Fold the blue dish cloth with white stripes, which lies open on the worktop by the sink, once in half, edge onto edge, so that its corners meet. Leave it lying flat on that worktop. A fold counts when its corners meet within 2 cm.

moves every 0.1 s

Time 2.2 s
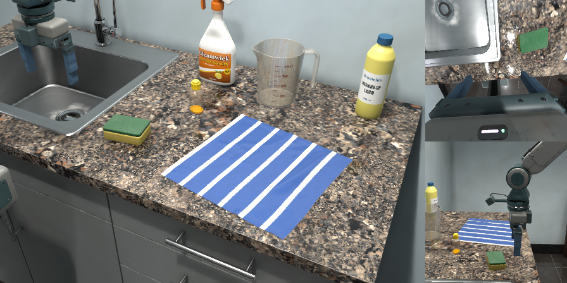C536 R410618469500600500589500454110e368503417

R500500500500500500460
R509500494500501500460
R522501485500502500460
R534502477500502500460
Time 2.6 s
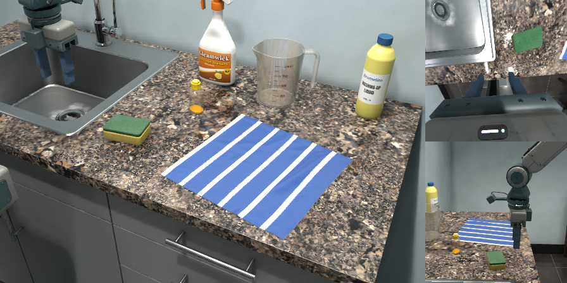C536 R416618465499600500588500452041e368503417

R541502473500503500500
R544502471500503500500
R545502470500503500500
R546503470500503499500
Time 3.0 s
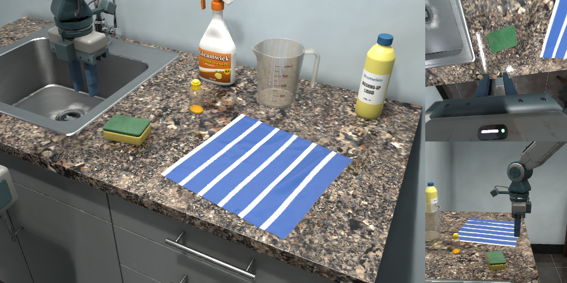C536 R434619453499600500586501449030e375504419

R546502471499503499500
R546501471499503499500
R546501471500504500500
R547502472500504500500
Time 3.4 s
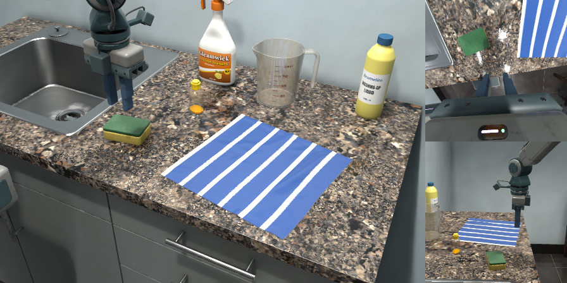C536 R454620441499600500583501444030e385507423

R547502473500503499500
R547501473500503499500
R547501473
R548502474499503500500
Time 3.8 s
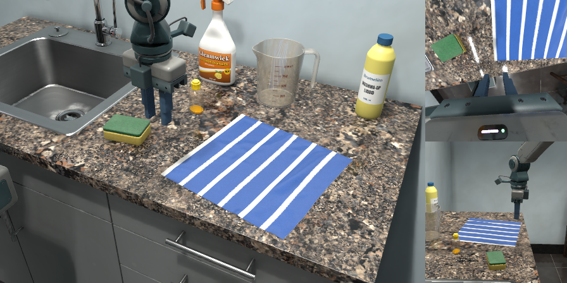C536 R474620429499600500581501442030e399512425

R548502475499503500500
R547503474500503499500
R547505473500503499500
R546507473500503499500
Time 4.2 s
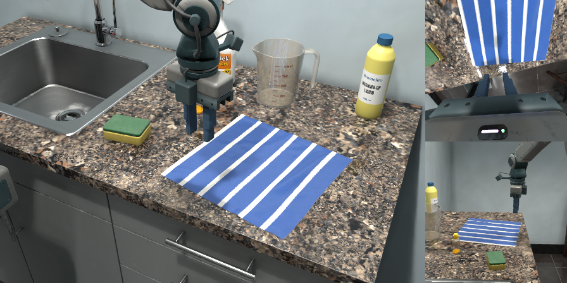C536 R494622418499600500578500438030e415521424

R546510474500503499500
R544513473500503499500
R543517471500503500500
R539522471500503500500
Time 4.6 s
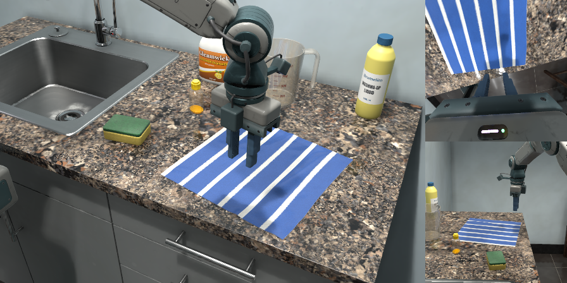C536 R513628407499600500575501434030e430534419

R535527470500503499500
R529530472
R522531474500501499500
R517530479
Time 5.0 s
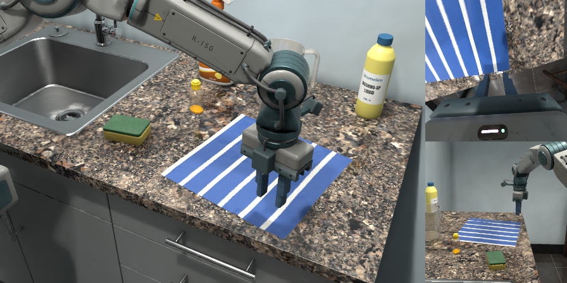C536 R523639396499600500574501433030e442549412

R512526482
R508517488
R503507495
hold
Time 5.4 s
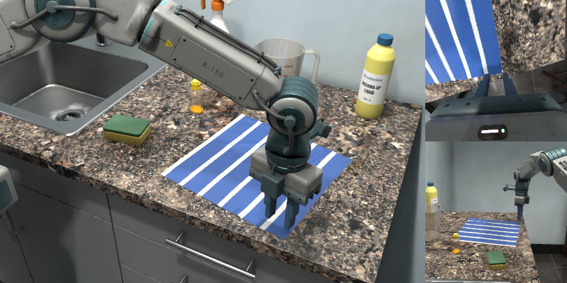C536 R527647391500600500574500433030e446557408

hold
R500500500500501500500
R501502500
R503504500
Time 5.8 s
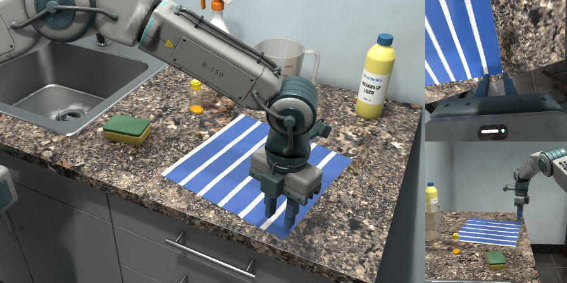C536 R527648391500600500573500432030e446557408

R504506500499500500500
R504508500
R502509501
R501509500
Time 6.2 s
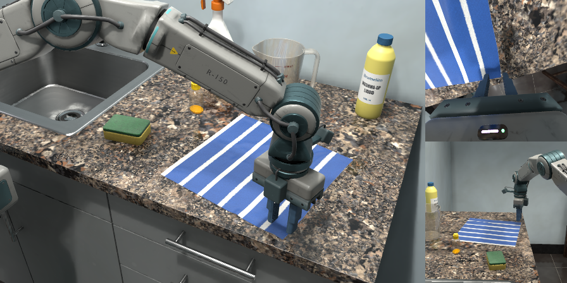C536 R528651391500600499573500432030e448560408

R500509500
R500509500
R500509500
R500508500
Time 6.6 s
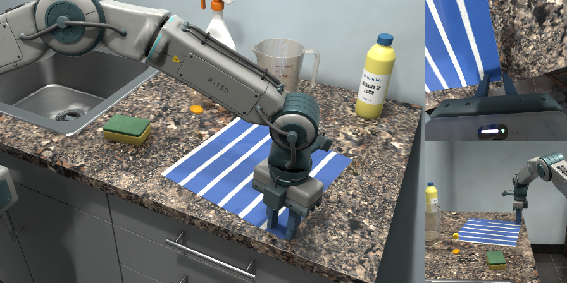C536 R528655391500600499573500432030e449562408

R500508500
R500509500
R500500500
hold
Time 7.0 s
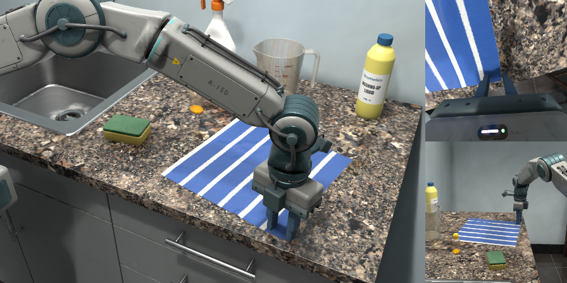C536 R528655391500600500573500432030e449563408

hold
hold
hold
R500501500
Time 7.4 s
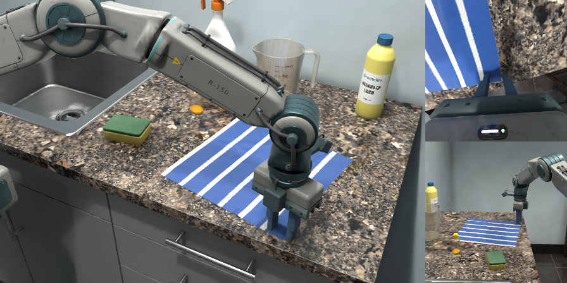C536 R528655391500600500573500432030e449563408

R500502500500500500492
hold
hold
R500502500
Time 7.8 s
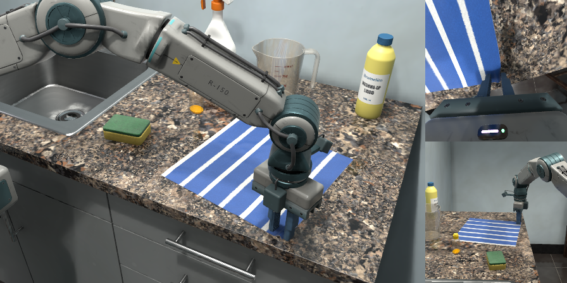C536 R528655391500600500573500432022e449563408

R500502500500500500492
hold
hold
hold
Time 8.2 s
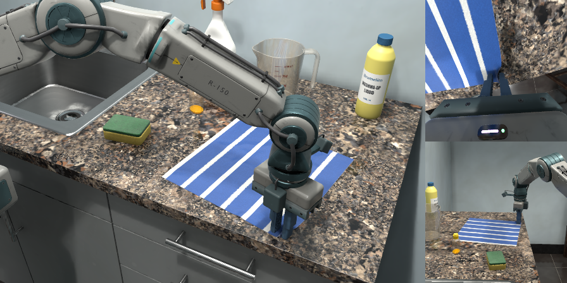C536 R528655391500600500573500432014e449563408

R500502500500500500495
hold
R500502500500500500497
hold
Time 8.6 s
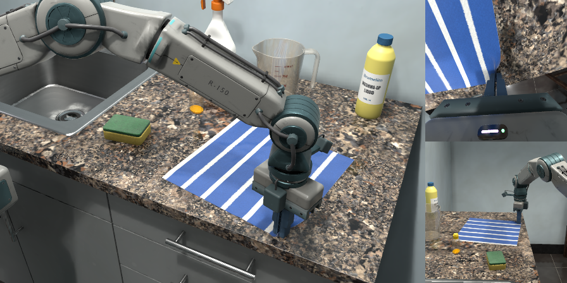C536 R528655391500600500573500432003e449563408

R500502500500500500506
hold
hold
hold
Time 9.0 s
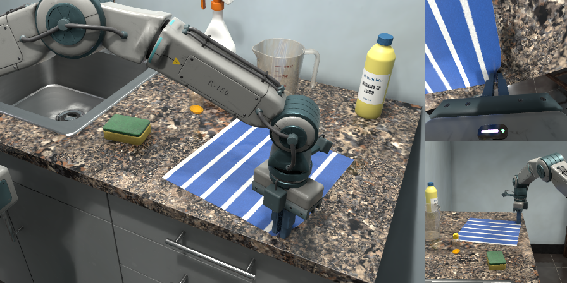C536 R528655391500600500573500432007e449563408

R500502500500500500495
hold
hold
hold
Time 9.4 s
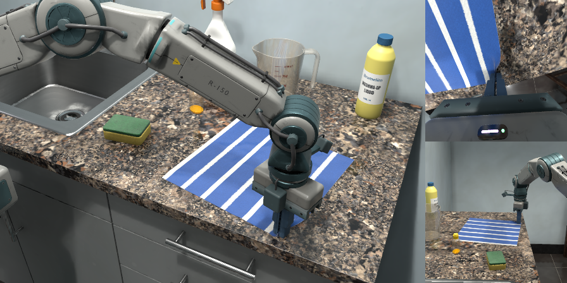C536 R528655391500600500573500432002e449563408

hold
hold
hold
hold
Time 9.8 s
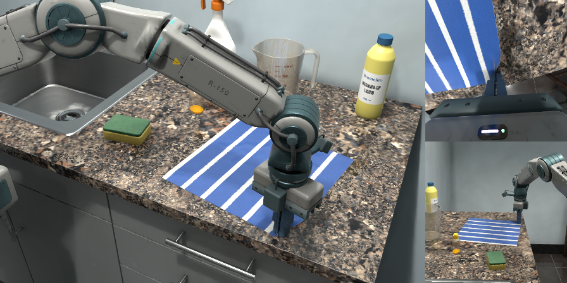C536 R528655391500600500573500432002e449563408

R495492509499500498500
R491481519498500497500
R486470529497500496500
R484468532496501497500
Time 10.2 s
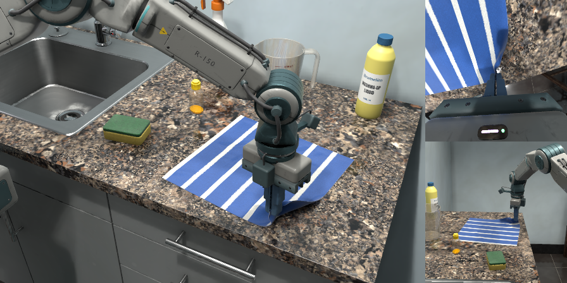C536 R524647400504600497573495432002e444553414

R482470535496504496500
R481474538495506496500
R480478540495508495500
R479483541494509495500
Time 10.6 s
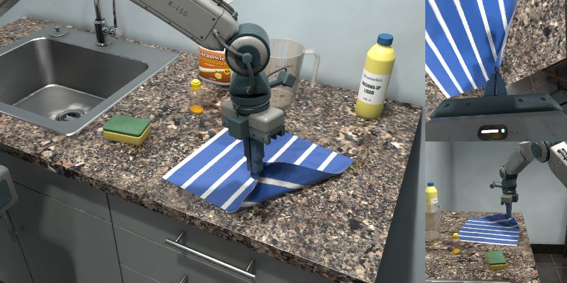C536 R516637416510599489566485426002e433540428

R477490542494509495500
R476496542494508495500
R475502541493508495500
R473507540493507495500
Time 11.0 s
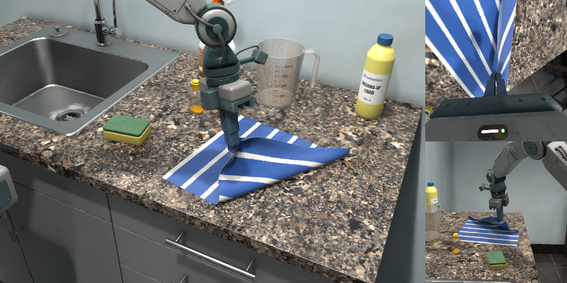C536 R507635431515597480556475421002e422535444

R470512537493505495500
R467514532493503495500
R462515521493498496500e468500533
R458515509493493496500
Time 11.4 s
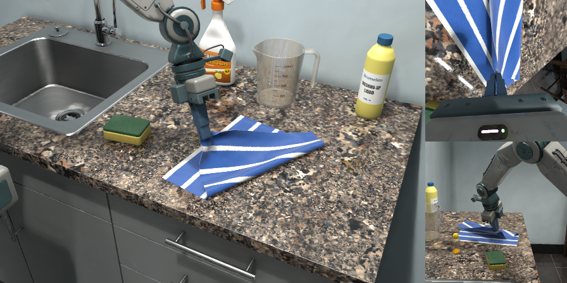C536 R491642444522592468552462424002e409535459

R458513493495488497500
R461511480497485498500
R469510470499483500500
R477510469499484500500
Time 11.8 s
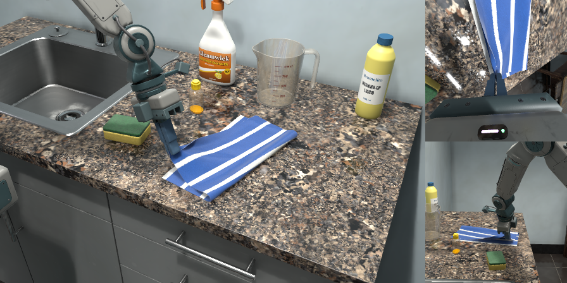C536 R476646436531590471566457438002e400528459

R488506480500490500500
R496502493
hold
hold
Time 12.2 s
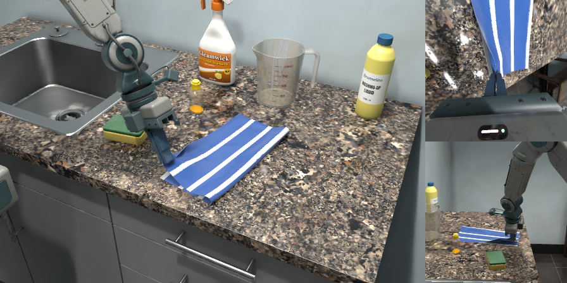C536 R474647432533590473570457442002e400525455

hold
hold
hold
hold
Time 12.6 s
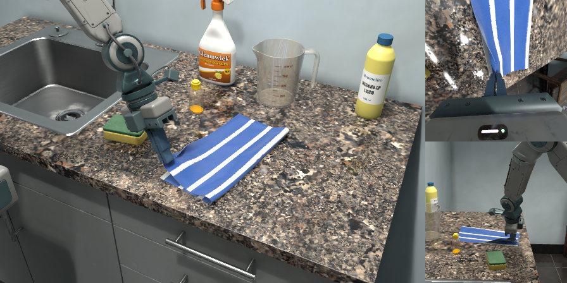C536 R474647432533590473570457442002e400526455

R498505499500498500500
R496509498500497501500
R496511498500496501500
R497509498500497500524
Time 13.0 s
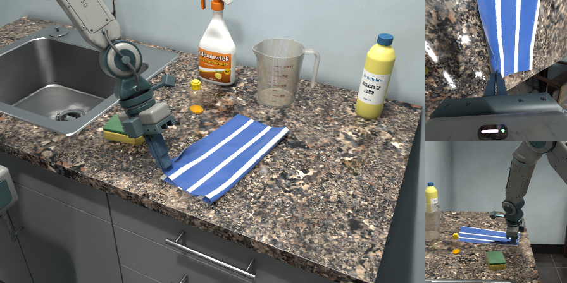C536 R473651432533591474572458445002e401526455

R498505498500498500500
hold
hold
hold
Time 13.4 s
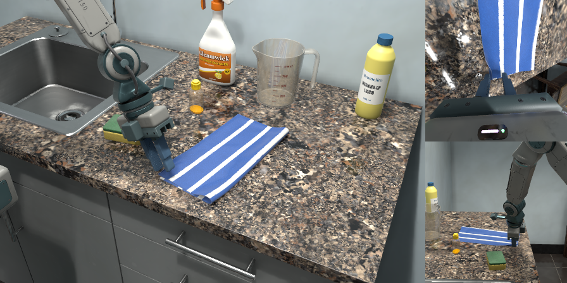C536 R472652431534591475573458446026e402527455

R500498501
R499495501
R496487503
R492477506
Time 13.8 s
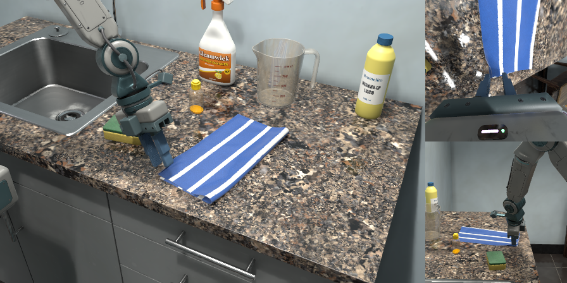C536 R471648432534591475573458446026e400525454

R488467509
R485460511
R483456512
R482455513
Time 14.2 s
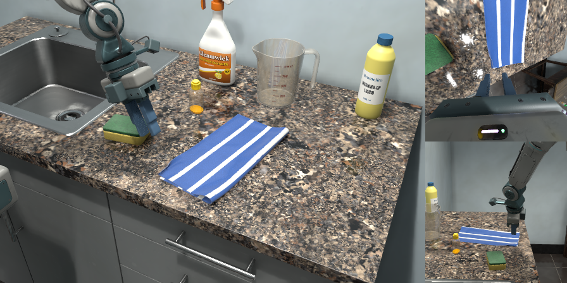C536 R465631437534591475573458446026e386516449

R484459511
R488467509
R494481505
hold
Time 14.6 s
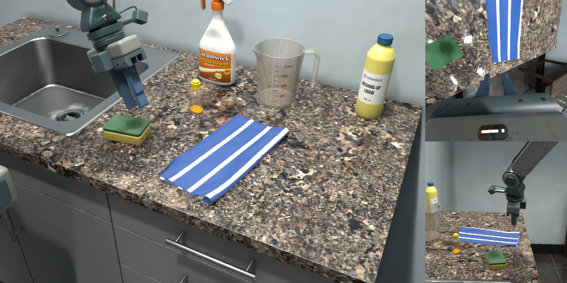C536 R461619440534591475573458446026e375509441

hold
R500500500
hold
hold
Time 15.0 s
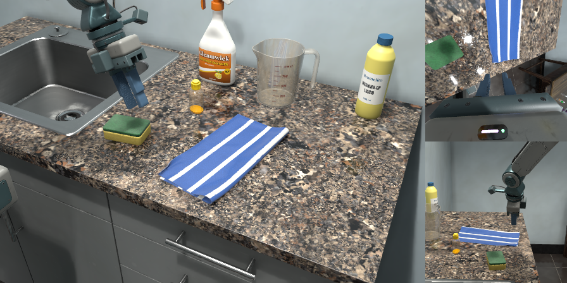C536 R461619440534591475573458446026e375509440

hold
hold
hold
hold
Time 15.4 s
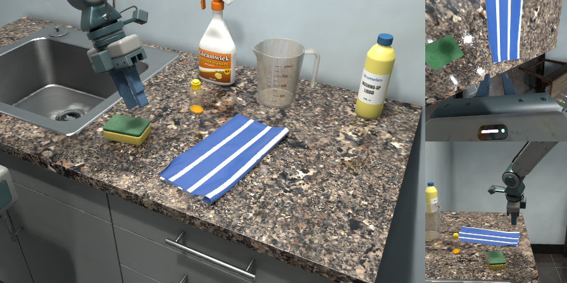C536 R461619440534591475573458446026e375509441

hold
hold
hold
hold
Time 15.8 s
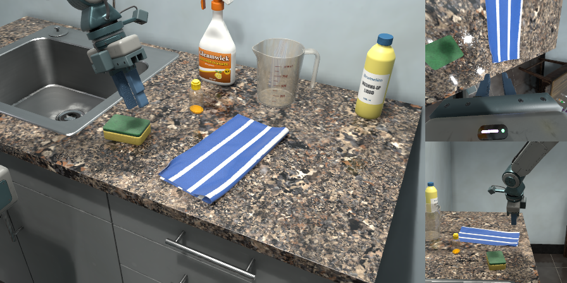C536 R461619440534591475573458446026e375509441

hold
hold
hold
hold
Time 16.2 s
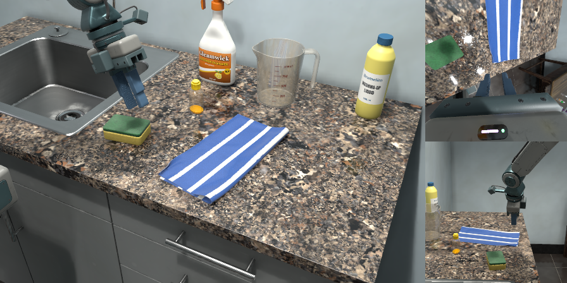C536 R461619440534591475573458446026e375509441

done
